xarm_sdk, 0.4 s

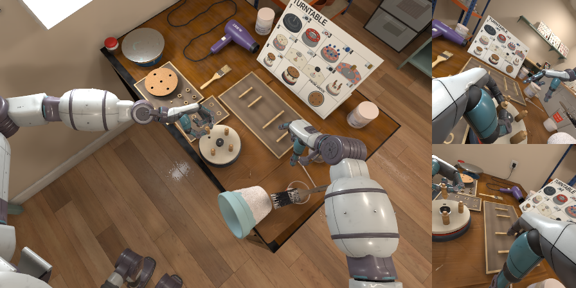R 866 -250 867, -12 13 -98, 74 68 0, 85, tips 21 -14 152, 21 130 153, 9 54 93. L 768 26 859, -16 -91 -39, -99 15 4, 4, tips 25 -40 133, 27 -73 135, 9 -56 80. Base. Camera 481 -184 1695, 29 18 -94, 51 -86 -1
right.set_servo_cartesian([865.6, -249.8, 866.9, -179.8, -10.0, 132.5])
right.set_gripper_position(607)
right.move_thumb(21.5, -13.6, 151.9)
right.move_index(21.4, 129.6, 152.7)
right.move_middle(8.9, 53.9, 92.7)
left.set_servo_cartesian([768.2, 25.7, 858.8, 174.0, -66.7, -93.2])
left.set_gripper_position(30)
left.move_thumb(24.6, -39.7, 133.3)
left.move_index(26.8, -73.0, 135.4)
left.move_middle(8.8, -55.5, 79.8)
base.move(0.0, 0.0, 0.0)

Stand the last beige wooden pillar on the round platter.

right.set_servo_cartesian([865.3, -249.9, 867.4, -179.8, -9.9, 132.5])
right.move_thumb(21.5, -13.2, 152.5)
right.move_index(21.4, 129.8, 152.6)
right.move_middle(8.9, 53.9, 92.8)
left.set_servo_cartesian([762.2, 18.9, 850.5, 174.1, -66.6, -93.4])
left.set_gripper_position(0)
left.move_thumb(25.3, -43.1, 132.2)
left.move_index(26.8, -69.6, 133.5)
left.move_middle(8.8, -54.8, 82.0)
base.move(-0.2, 0.0, 0.0)
